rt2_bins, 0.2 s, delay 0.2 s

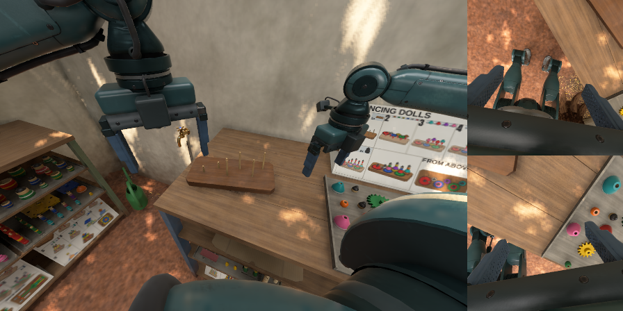R 301 -377 203, 0 0 -100, -1 -100 0, 106. L 352 -14 312, 0 0 -100, 0 -100 0, 110. Base. Camera 109 -33 484, 72 -30 -62, -39 -92 0

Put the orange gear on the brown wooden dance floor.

0 112 105 119 128 128 119 32 128 128 128 128 128 128 0 128 128 128
